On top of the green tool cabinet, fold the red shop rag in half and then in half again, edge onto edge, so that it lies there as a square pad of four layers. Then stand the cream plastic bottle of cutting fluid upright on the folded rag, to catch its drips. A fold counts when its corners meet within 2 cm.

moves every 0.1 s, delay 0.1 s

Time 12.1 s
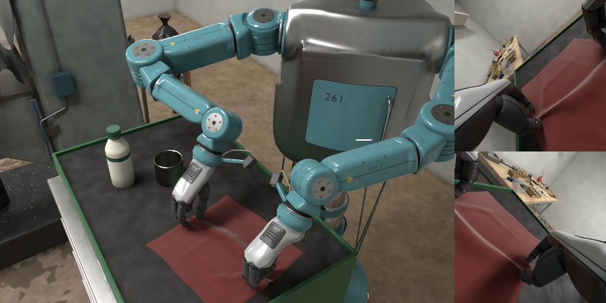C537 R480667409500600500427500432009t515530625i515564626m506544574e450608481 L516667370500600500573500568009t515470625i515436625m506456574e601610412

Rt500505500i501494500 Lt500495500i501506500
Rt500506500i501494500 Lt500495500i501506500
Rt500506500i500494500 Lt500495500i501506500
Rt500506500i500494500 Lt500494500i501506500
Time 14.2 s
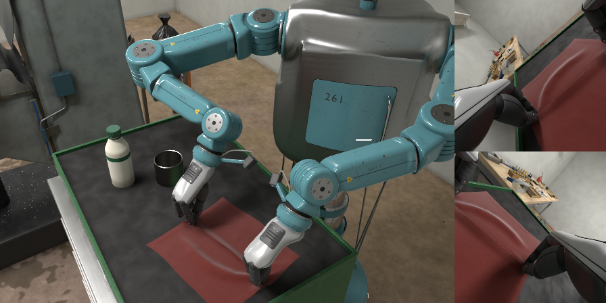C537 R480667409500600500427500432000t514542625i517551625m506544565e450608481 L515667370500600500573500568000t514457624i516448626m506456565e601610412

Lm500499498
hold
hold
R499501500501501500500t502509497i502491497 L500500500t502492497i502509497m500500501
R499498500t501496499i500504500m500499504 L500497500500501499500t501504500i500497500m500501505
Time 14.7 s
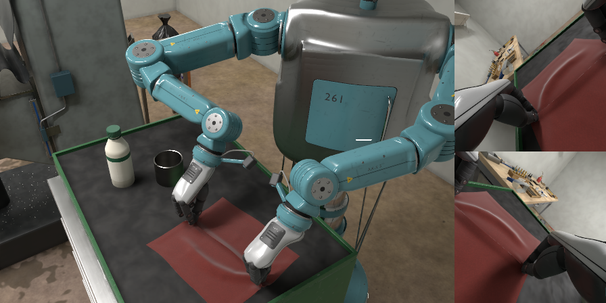C537 R480667409500600500427500432000t514542625i517551625m506545563e450608481 L516667370500600500573500568000t514457624i516448626m506455563e601610412

R498496499t501483500i499518501m500500506 L500496498t501518500i499483500m500502508
R498495499t501479500i498523500m500498509 L499495498t500522501i498478500m500500506
R498497499t500482500m500499508 L499496499t500519500m500499505
R499498499 Lm500499504
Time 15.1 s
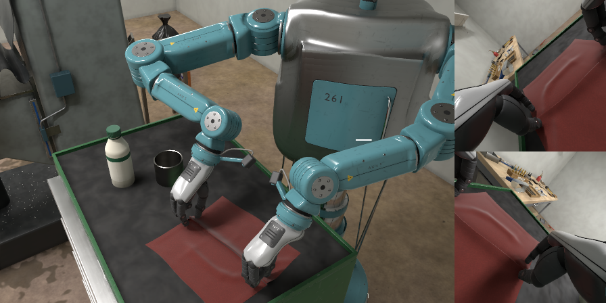C537 R480665408500600500426500433014t515526625i516567626m506543570e450608481 L515665370501600500574500567015t515474625i516432626m506456570e601609412

Lm500500502
Rm500501501 Lm500500502
hold
hold
Lm500501501
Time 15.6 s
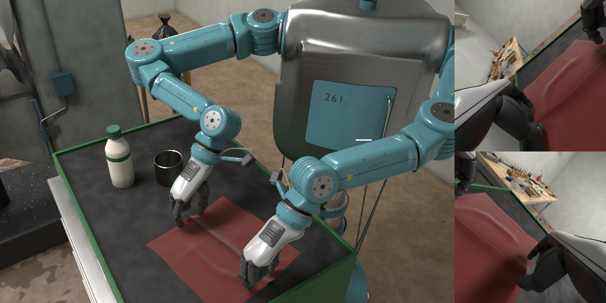C537 R479665408500600500426500433025t515519624i515574626m506544574e450607481 L515665369501600500574500567025t515480624i515425626m506456574e600609413

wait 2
R499502499 L499501501
R498503499500499500500 L499503501499499501500
R498504499 L499504501
R499503500 L500503500
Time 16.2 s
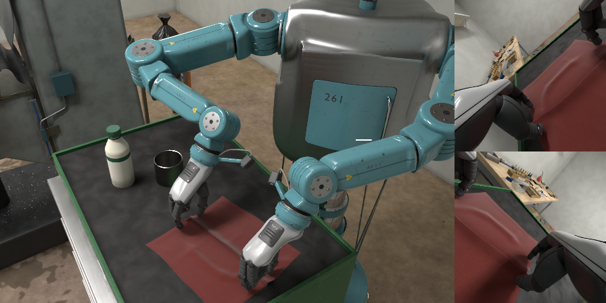C537 R479666408500600500427500432025t515519624i515574626m506544574e450608481 L515666370500600499573501568024t515480624i515425626m506457574e601609413

hold
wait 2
R500501500 L500501500
R500502500 L500502500
R500503500 L500503500
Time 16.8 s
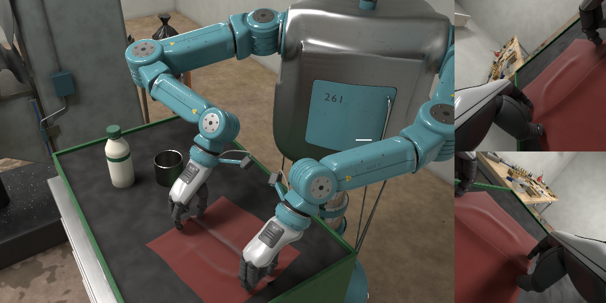C537 R479666408500600500427500432025t515519624i515574626m506544574e450608481 L515666370500600499573501568024t515480624i515425626m506457574e601610413

R500503500 L500503500
R500504500 L500503500
R500504500500500500500 Li500500499
hold
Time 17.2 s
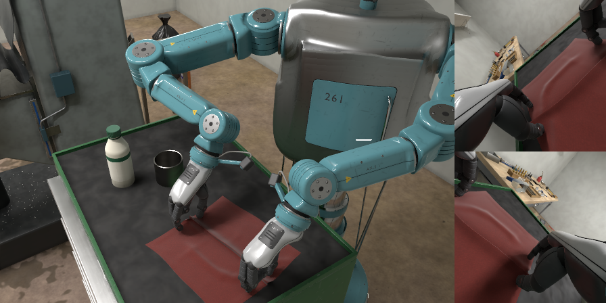C537 R479667408500600500427500432025t515519624i515574625m506544574e450608481 L515667370499600499573501568024t515480624i515425626m506457574e600610413

R500503500
Lt501501500
hold
Rt501500500
Rt500505500i500495500 Lt500496500i500504500
hold
Ri500494500
Rt500504500i500494500 L500503499t501496500i500503500
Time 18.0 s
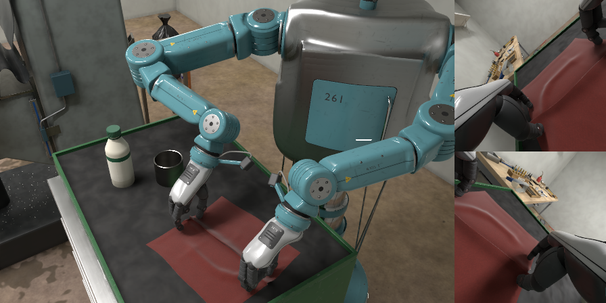C537 R479667408500600500427500432021t515522624i515572626m506544574e450608481 L515667370500600499573501568022t515479624i515428625m506457574e600610413

Rt500504500i500494500 Lt501496500i500503500
Ri500494500 Li500503500
Rt500504500i500494500 Lt500496500i500503500
Rt501504500i501493500 Lt500496500i500503500
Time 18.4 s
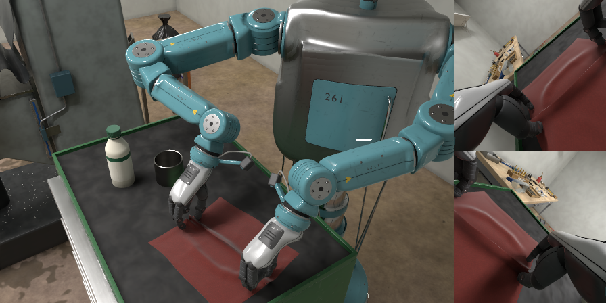C537 R479667408500600500427500432015t515526624i515567626m506544574e450608481 L515667370500600499573501568017t515476624i515431625m506457574e600610413

Rt501504500i501493500 Lt500496500i500503500
Rt500505500i501493499 Lt500496500i500504500
Ri501493499 Lt500496500
Rt500504500i501493500 Lt500496500i500504500
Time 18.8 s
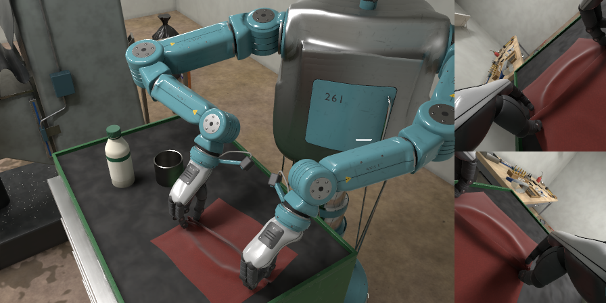C537 R479667408500600500427499432007t515530624i516560626m506544574e450608481 L515667370500600499573501568012t515472624i515434625m506457574e600610413

Rt500505500 Lt500496500i500504500
R499502500t500505500i501495500 Lt500496500i500504500
R500503500t500505500i501493498 Lt500496500i500504500
Rt500505500i501493498 Lt500496500i500504500
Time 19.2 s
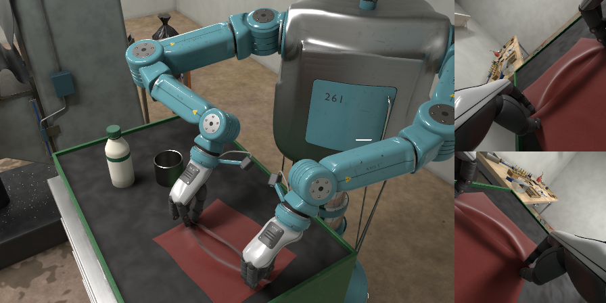C537 R479667408500600500427500432000t515534625i516554626m506544574e450608481 L515667370500600499573501568006t515468624i515438625m506457574e600610413

Rt500506500 Lt501496500i501504500
R499503500t501502500i500499500 Lt501496500i501504500
Rt501507498i501494498m500500499 Lt500496500i500504500
Rt501512496i501489496m500500497 Lt500496500i500505500
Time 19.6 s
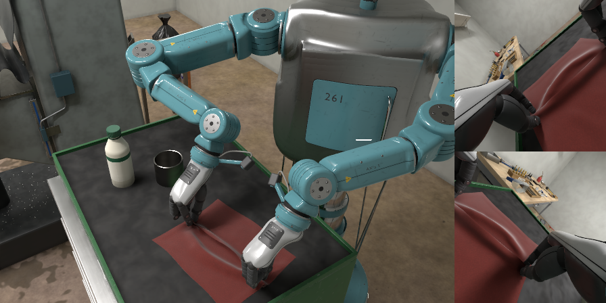C537 R479667408500600500427500432000t515536625i517552626m506544574e450608481 L515667370499600499573501568000t515464624i516442625m506457574e600610413

Rt501514495i502487495 Lt500495500i500505500
Rt501515495m500500497 Lt501494500i501506500
Ri502487495m500500497 Lt500494500i501507499
Rm500500497 Lt500493499i501507498
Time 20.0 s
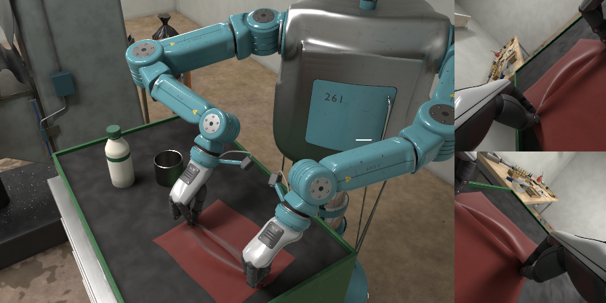C537 R479667408500600500427500432000t515536625i517549625m506544572e450608481 L515667370499600499573501568000t515462625i516445626m506457574e600610413

Rm500500497 L501503499t501497499i501504499
Rm500500497 Lt501492497i501509497m500500499
Rm500500497 Lt501488496i502512496m500500497
Rm500500497 Lt501485495i502514495
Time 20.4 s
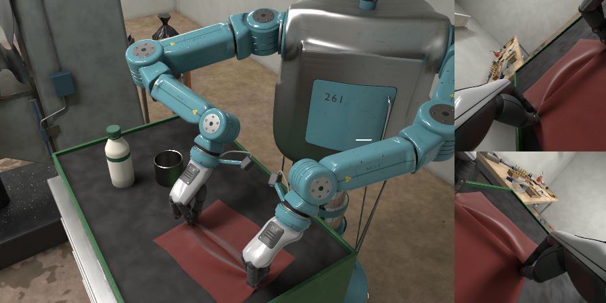C537 R479667408500600500427500432000t515536625i517549625m506544568e450608481 L515667370499600499573501568000t515461625i516447626m506457574e600610413

Rm500500497 Lm500500497
Rm500500497 Lm500500497
Rm500501498 Lm500500497
Lm500500497
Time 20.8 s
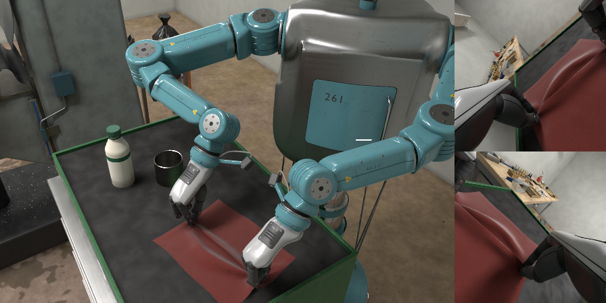C537 R479667408500600500427500432000t515536625i517549625m506544564e450608481 L515667370499600499573501568000t515462625i516448626m506457570e600610413

Rm500501499 L501504499m500500497
Lm500500497
Lm500500497
Lm500500497
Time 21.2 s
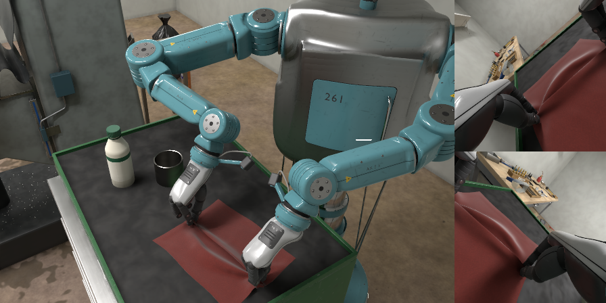C537 R479667408500600500427500432000t515536625i517549625m506545563e450608481 L515667370499600499573501568000t515462625i516448626m506457566e600610413

Lm500499498
R499502500 L500502500
R500499500 L500499500501499499500m500499499
R500495500500499500500 L500495499m500499499
R500491500 L500491499
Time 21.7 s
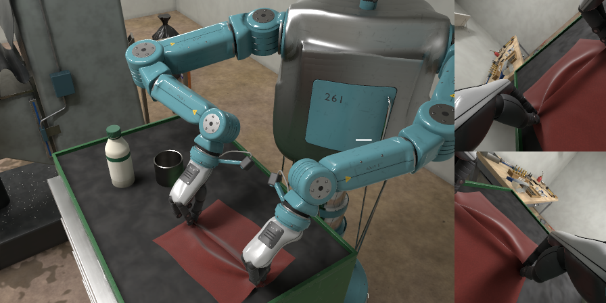C537 R479667408500600500427500432000t515536625i517549625m506545563e450608481 L515667370500600500573500568000t515462625i516448626m506456563e600610413

R500487500 L500488500
R500486500 L500486500
R500485500 L500485500
R500486500 L500485500
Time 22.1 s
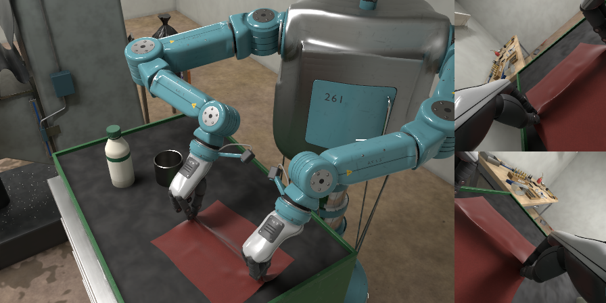C537 R479662408500600500427500431000t515536625i517549625m506545563e450606481 L515662370500600500573500569000t515462625i516448626m506455563e600608412

R500488500 L500488500
R500490500 L500491500
R500494500 L500494500
R500498500
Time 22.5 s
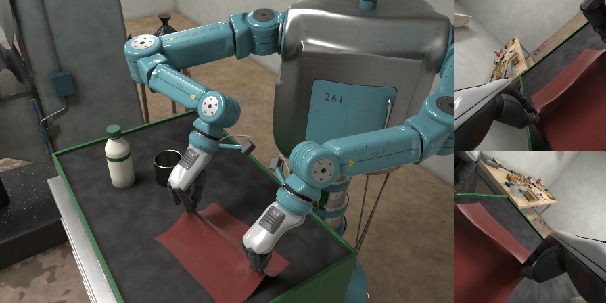C537 R479656408500600500427500431000t515536625i517549625m506545563e450605481 L515657370500600500573500569000t515462625i516448626m506455563e601605412

hold
hold
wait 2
R499493498500499501500 L500493500500498500500
R497484496499497502500 L499484500499497501500
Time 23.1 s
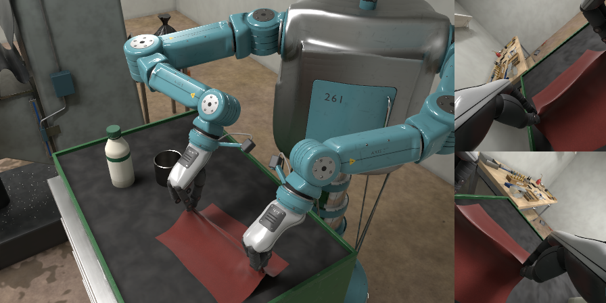C537 R479656408500600500427500431000t515536625i517549625m506545563e450605481 L515656370500600500573500569000t515462625i516448626m506455563e601605411

R495476494498496502500 L499476499498496502500
R493473492498495502500 L499472498498495502500
R489473488498493502500 L498472498497493503500
R485475485496491503500 L496475497497491503500e498483501
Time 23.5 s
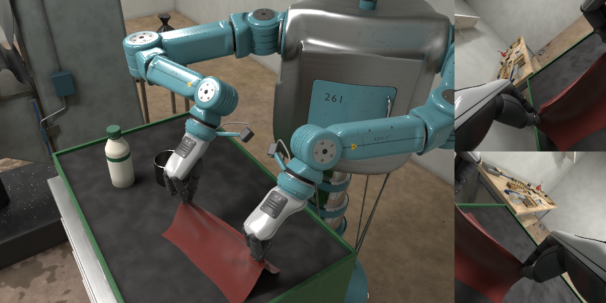C537 R477647405497600498431497427000t515536625i517549625m506545563e449602482 L514647369498600498569503573000t515462625i516448626m506455563e602600411

R483479482496490503500 L496479496496489502500
R483482481496489502500 L494482496496489502500
R483486480496489502500e499493504 L493486496496490503500
R483487480496490503500 L493488496496490502500
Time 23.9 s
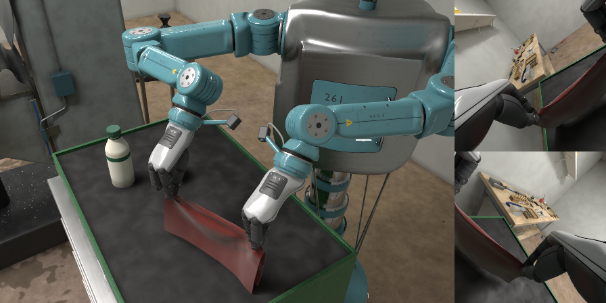C537 R470638398494600492443491419000t515536625i517549625m506545563e448599484 L512637368495600492557510582000t515462625i516448626m506455563e600594412

R485489482496491502500 L494489496497490502500
R487491485497492502500 L495491497497492502500
R490493488498494502500 L496494498497494501500
R494495491498496501500 L497496499498496501500
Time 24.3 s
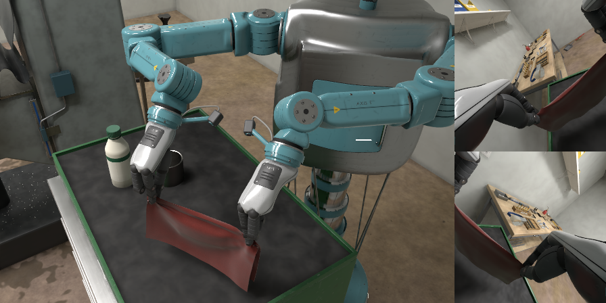C537 R463633390492599487455485412000t515536625i517549625m506545563e448598485 L510632366493599486545515588000t515462625i517448626m506455563e595592415

R497498496
R499500499499499500500 L500499499500499500500
R500500500
hold
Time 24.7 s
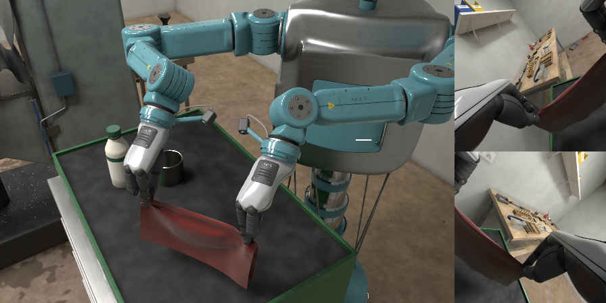C537 R462631387492598485459483411000t515536625i517549625m506545563e448598484 L509631365493599485541517590000t515462625i517448626m506455563e593591416

hold
hold
hold
hold
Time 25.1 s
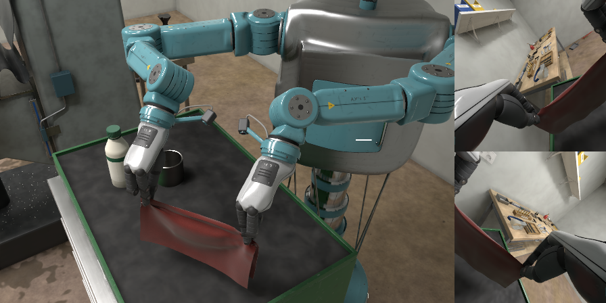C537 R462631387492598484459482411000t515536625i517549625m506545563e448598485 L509631365493599485541517590000t515462625i517448626m506455563e593591417

hold
hold
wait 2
R501506503 L501506504
R503513507500500499500 L503513508
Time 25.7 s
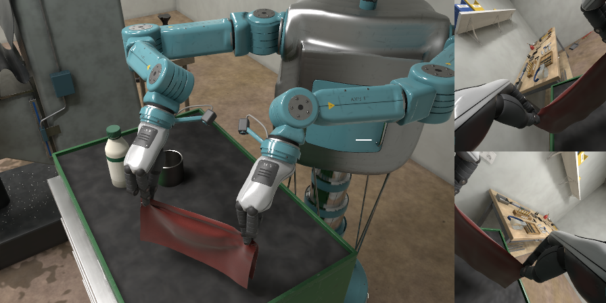C537 R462631387492598484459482411000t515536625i517549625m506545563e448598485 L509632366493599485541517590000t515462625i517448626m506455563e593591417

R505520512 L505520511
R507524515 L507524515
R509524519 L509524519499500501500
R510521523499500501500 L510520523
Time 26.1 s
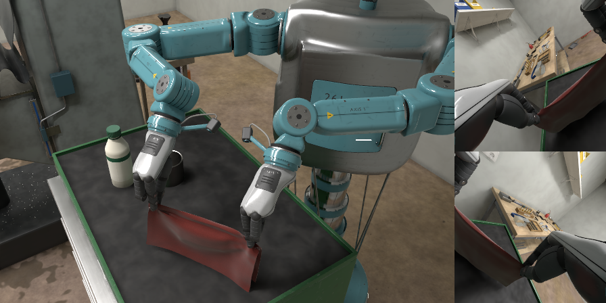C537 R464640393493599484458483411000t515536625i517549625m506545563e447600489 L511640371493598484541517590000t515462625i517448626m506455563e597595413

R512518525498500501500 L512518525498501500500
R512517526498500501500 L512518526498500500500e513516494
R511518525498500501500 L511520524498500501500e513520495
R511521523498500501500 L510521523498500501500e509525498
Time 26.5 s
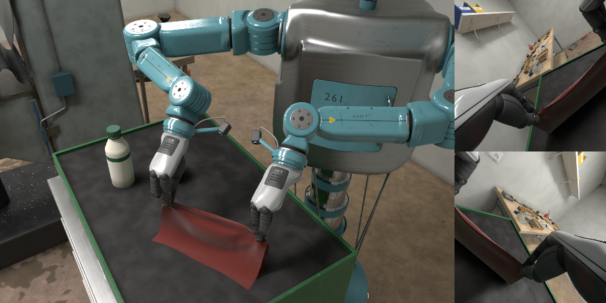C537 R469648403491598481459479411000t515536625i517549625m506545563e446601497 L516648382491598481541521589000t515462625i517448626m506455563e604600410

R511523522497500501500 L510522522497500501500e509528500
R510523522496500501500 L510522522497500502500e509531502
R510523522497500502500 L510523522497500502500e508529503
R510522522497500502500 L510522522496500501500e507532506
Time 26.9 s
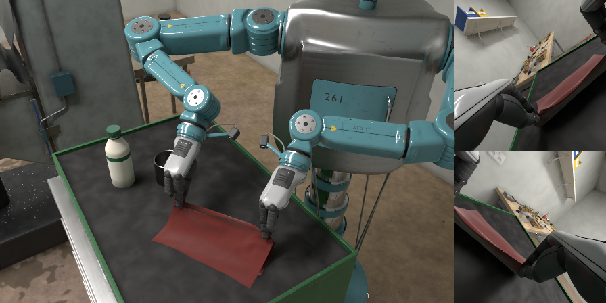C537 R474658413489597476459474412000t515536625i517549625m506545563e446602504 L520658391488597477541526588000t515462625i517448626m506455563e608612409

R510518520497500501500 L510519520497500501500e507532508
R509513518497500501500 L509514519498500501500e506527508
R507507515 L507508515e504516506
R505504512 L505504512499500500500e501507503
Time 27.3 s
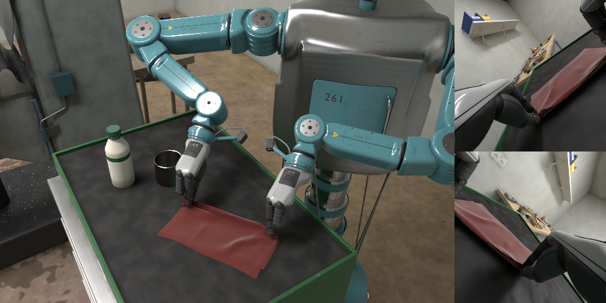C537 R478664421487595472460469414000t515536625i517549625m506545563e446603507 L524665399487595473540530586000t515462625i517448626m506455563e611625412

R503502507 L503501506
hold
L500500500
hold
hold
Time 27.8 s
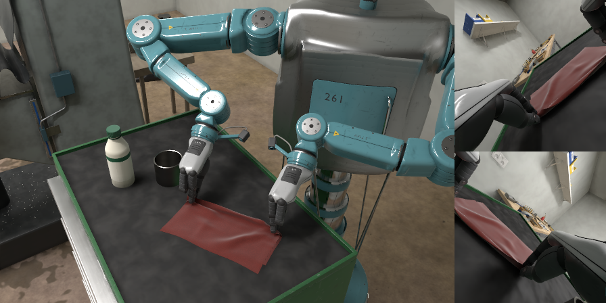C537 R479665424487595472460470414000t515536625i517549625m506545563e447603509 L525665402487595472540531586000t515462625i517448626m506455563e612627413

hold
L500500500501499499500t501486496i502510497m500500501
L500499499502499499500t501496498i500501499m500501505
L499498499505500498500t501507499i499489500m500501509
L499498497509500496500t500511499i498487499m500499508
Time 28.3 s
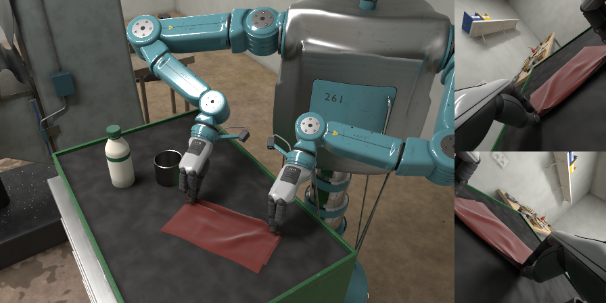C537 R479665423487595472460470414000t515536625i517549625m506545563e447603509 L525665402488596473540529587000t515461625i517447626m506455564e611626413

L499499496511500494500t500513499i499485499m500500504
L498499496512500494500t499508500i499492500m500500502
L498499497511500495500t500503500e495491498
L499499498509500496500m500500502
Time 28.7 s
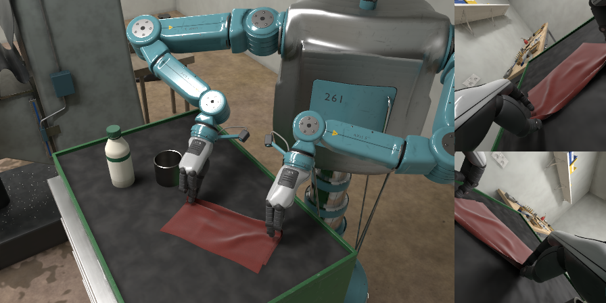C537 R479665423487595472460470414000t515536625i517549625m506545563e447603509 L525665401495599488541513590013t515473624i515433625m506456572e610625413

L499500498507500497500i500501500m500500502e497490497
L499500499505500498500
L500500500503500499500
hold
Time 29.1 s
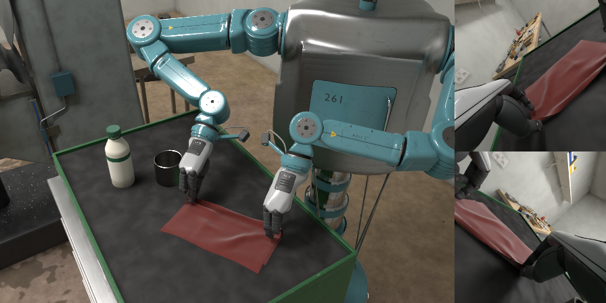C537 R479665423487595472460470414000t515536625i517549625m506545563e446603509 L525665401500600499542501591014t515473624i515433625m507456574e608621412

hold
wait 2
L499501497
L497502494
L497504494500501500500e499497500
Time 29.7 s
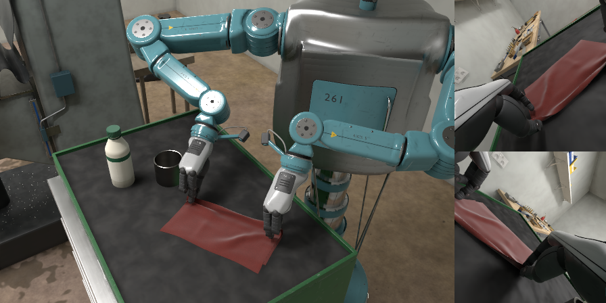C537 R479665423487595472460470414000t515536625i517549625m506545563e447603509 L525665400500600500542500591013t515473624i515433625m507456574e608621412

L498504497
L500503499
L501502502
L502501505
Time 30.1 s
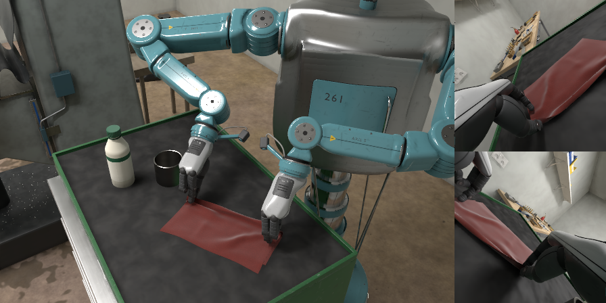C537 R479665423487595472460470414000t515536625i517549625m506545563e447603509 L524666399500600500542500591013t515473624i515433625m507456574e608620412

L503500507
L504500509
L505500509
L504500508
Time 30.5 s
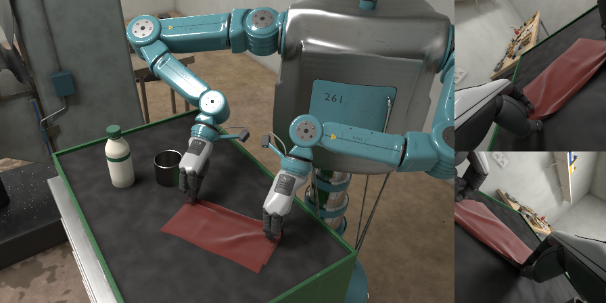C537 R479665423487595472460470414000t515536625i517549625m506545563e447603509 L525666401500600500542500591013t515473624i515433625m507456574e609621412

L504500507
L503500505
L501500504
hold
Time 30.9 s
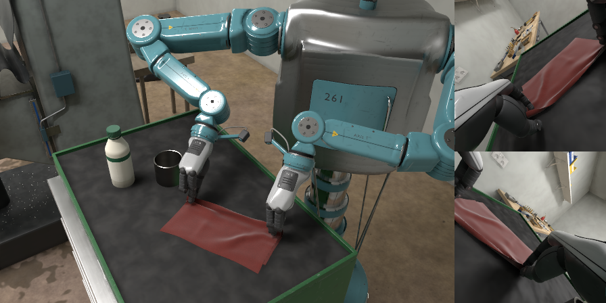C537 R479665423487595472460470414000t515536625i517549625m506545563e447603509 L527666404500600500542500591013t515473624i515433625m507456574e610622412

hold
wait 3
L500501500
hold
L501501501500499500500
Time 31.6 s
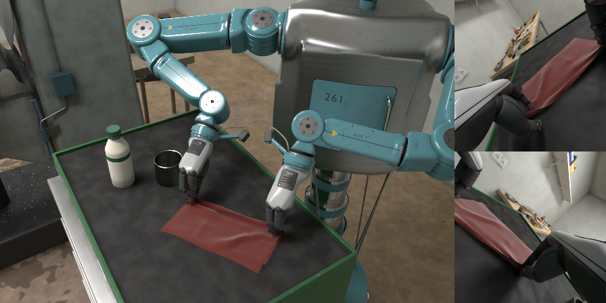C537 R479665423487595472460470414000t515536625i517549625m506545563e447603509 L527666405500600500542500591013t515473624i515433625m507456574e609622412

L502500503
L503500505
L503500506
L503500507
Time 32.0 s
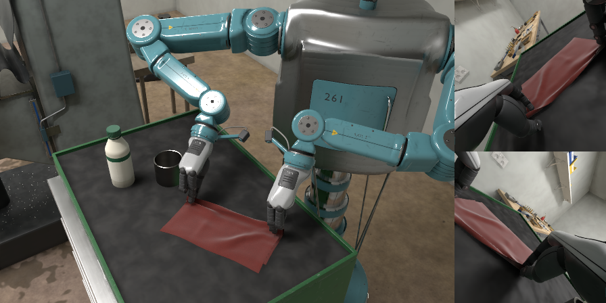C537 R479665423487595472460470414000t515536625i517549625m506545563e447603509 L527667406500600500542500591013t515473624i515433625m507456574e610622412

Rt502516495 L503500507
L503500506
L502500505
L501500503
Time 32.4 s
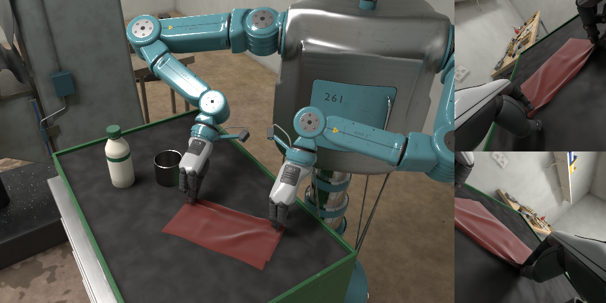C537 R479665423487595472460470414000t515536625i517549625m506545563e447603509 L529667409500600500542500591013t515473624i515433625m507456574e610623412

hold
L500500500
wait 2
Rt501514496i501491497m500500501
R500499500502500499500t501504498i500502500m500499505
R499499499506500497500t500494499i498517502m500501507
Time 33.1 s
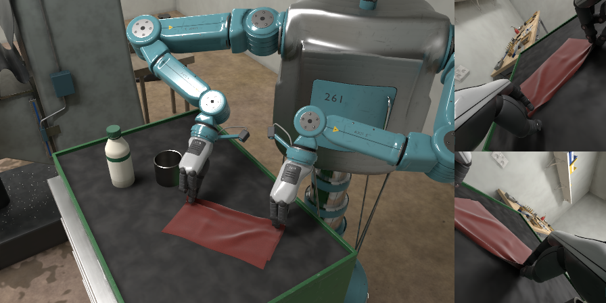C537 R479665423487595472460470414000t515536625i517549625m506545563e447603509 L529667410500600500542500591013t515473624i515433625m507456574e610623412

R498499498510500496500t500489499i498518501m500499509
R499500498513500495500t500487500i498518499m500499508
R500500498513500494500t500492500i499508499m500498504
R501500500511499494500t501497500m500500502
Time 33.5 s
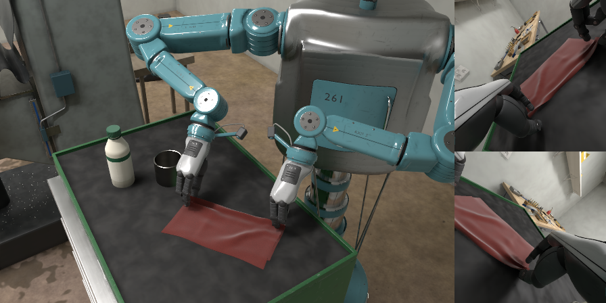C537 R478665423492599485458484411012t515528624i515566626m506544572e446602507 L529667410500600500542500591013t515473624i515433625m507456574e610623412

R502501503509499496500
R503501506506500497500i500499500
R504501509
R505500511501500499500 L501500502
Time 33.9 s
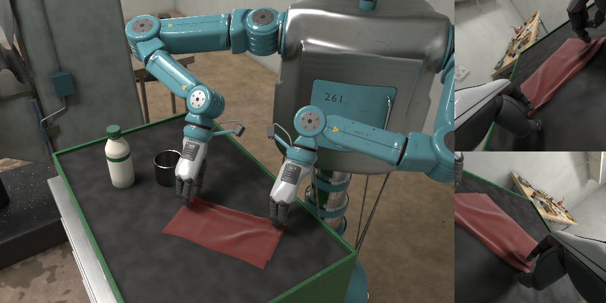C537 R479665425499600499458499409017t515525624i515569625m506544574e446602506 L529667410500600500542500591013t515473624i515433625m507456574e610623412

R505500512501500500500 L502499505500501500500
R505499512 L504499508
R505497510t500501500 L505497508
R505490503500495500500 L505489507e501492496
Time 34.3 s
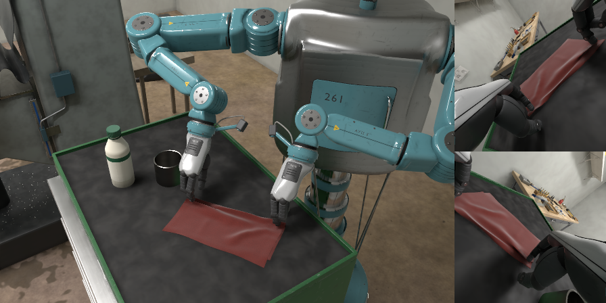C537 R481665430500600500458500409017t515525624i515569625m506544574e446601509 L530666411500600500542500591013t515473624i515433625m507456574e611624412

R505482497500490500500 L506479503e501480492
R506477492500486500500 L512467500e506464486
R507475489500483500500 L520460497e513460484
R510480485500481500500 L530465492e526471484
